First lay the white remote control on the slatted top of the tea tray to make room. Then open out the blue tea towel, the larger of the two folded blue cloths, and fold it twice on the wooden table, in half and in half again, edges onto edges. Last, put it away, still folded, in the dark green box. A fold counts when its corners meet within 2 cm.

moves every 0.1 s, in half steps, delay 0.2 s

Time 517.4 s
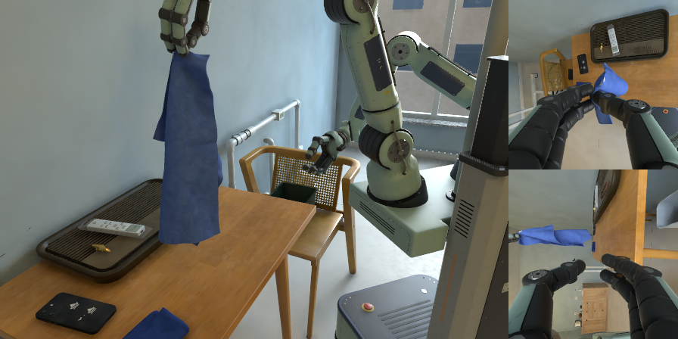C524 R544627549434514427509599511026t500475676i515523678m485523678e622539575 L461518451465593486540529587000t500509676i515492678m485492679e556500489

hold
hold
hold
hold
hold
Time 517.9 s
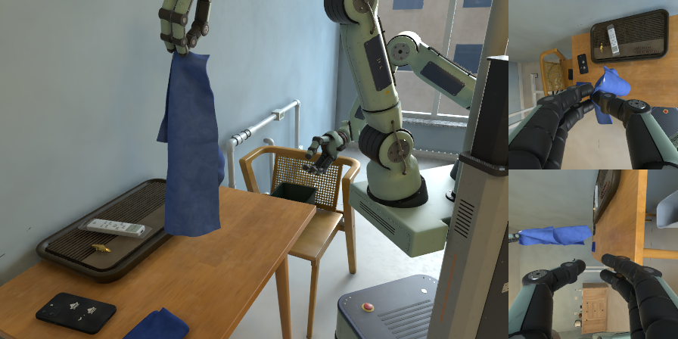C524 R544627549434514427509599511026t500475676i515523678m485523678e622539575 L461518451465593486540529587000t500509676i515492678m485492679e556500489

hold
hold
hold
hold
hold
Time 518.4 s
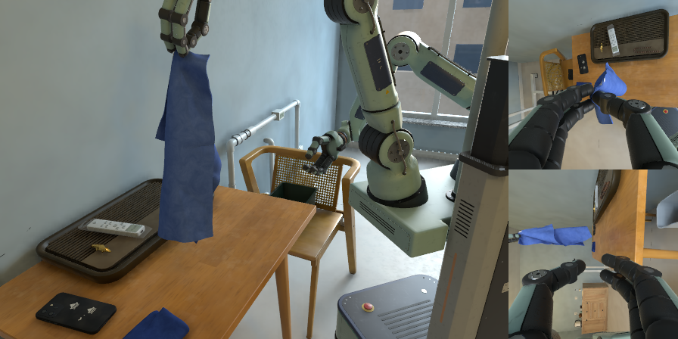C524 R544627549434514427509599511026t500475676i515523678m485523678e622539575 L461518451465593486540529587000t500509676i515492678m485492679e556500489

hold
hold
hold
hold
hold
